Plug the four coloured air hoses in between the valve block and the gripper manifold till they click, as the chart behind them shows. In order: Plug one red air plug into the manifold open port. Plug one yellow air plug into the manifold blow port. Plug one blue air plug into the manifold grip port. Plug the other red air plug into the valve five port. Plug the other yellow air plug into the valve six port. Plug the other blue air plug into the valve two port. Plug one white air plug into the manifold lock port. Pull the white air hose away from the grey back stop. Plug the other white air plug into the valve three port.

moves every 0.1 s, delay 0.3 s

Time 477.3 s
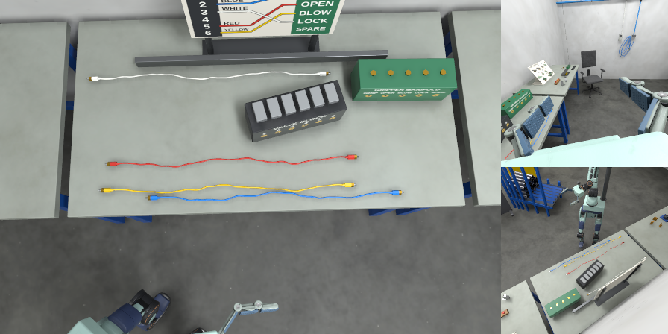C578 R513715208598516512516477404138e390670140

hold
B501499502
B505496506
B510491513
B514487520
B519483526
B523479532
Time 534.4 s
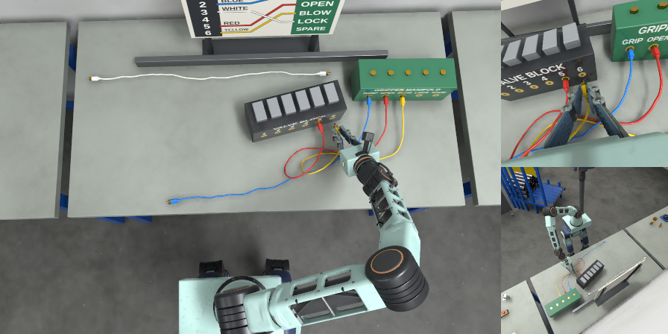C578 R565821344479569570596500528014e566705241

hold
R498501503
R497501507
R497501507
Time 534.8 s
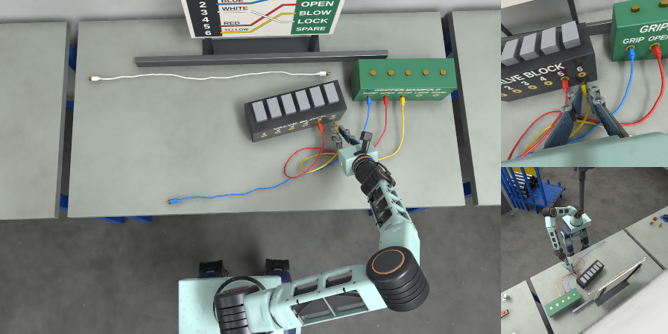C578 R565821344480569570596500528014e566706241

R498500506
R499500506500501500500
R498500508
R497499508
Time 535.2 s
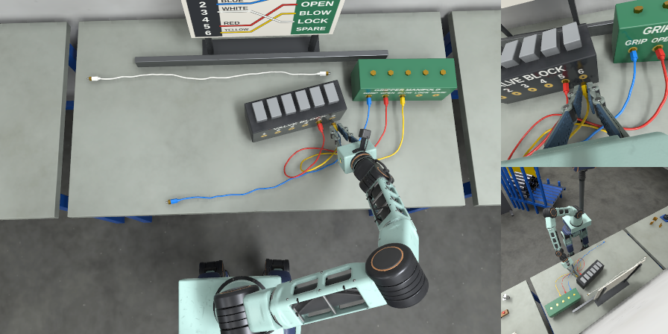C578 R564822346480569570596500528014e566706242

R497498509
R496498511
R496498512
R496498512
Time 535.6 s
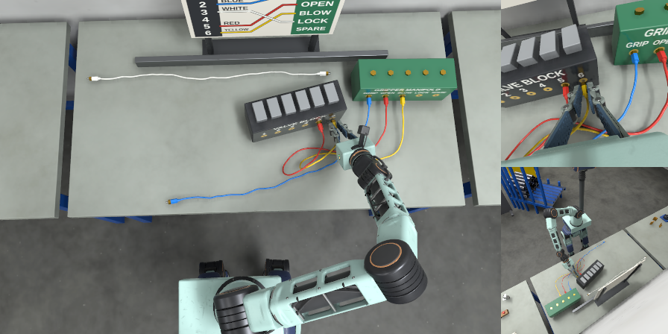C578 R564822349480569570596500527014e566707244

hold
hold
hold
hold
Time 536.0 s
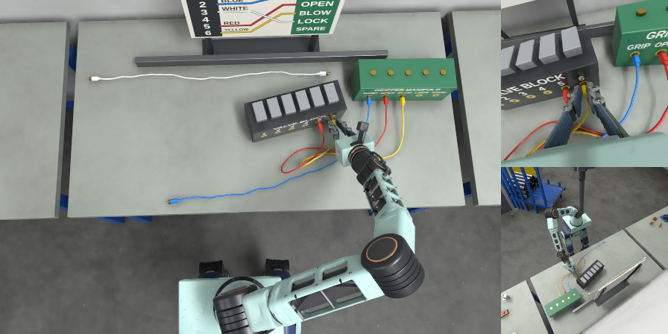C578 R563821351481570569596500527014e564706247

R497499504
R498500500
R499500499
R499500498
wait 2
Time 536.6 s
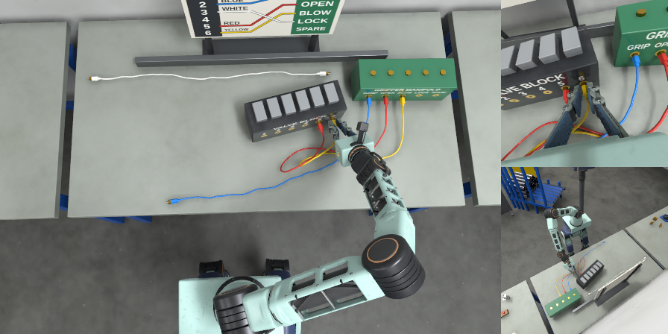C578 R563821350481569569596500527014e565706246

R499500497500499500511
hold
hold
hold
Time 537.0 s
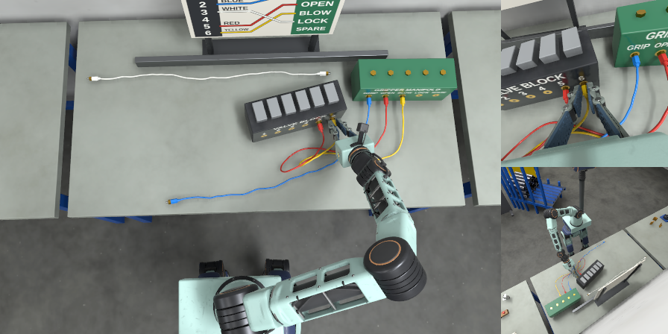C578 R563821350481569570596500527014e566707245

R501495497
R502485492
R497477485500498500500
R486473477500493500500
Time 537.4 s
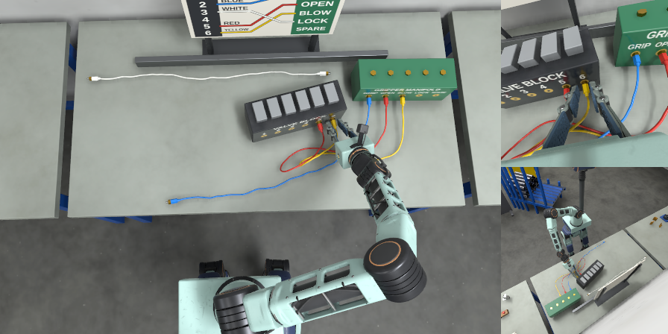C578 R563821350480569570596500528025e566707245

R472478474500489500500
R460489476500485500500
R453499479499483500500
R450504481499482500500e496496501
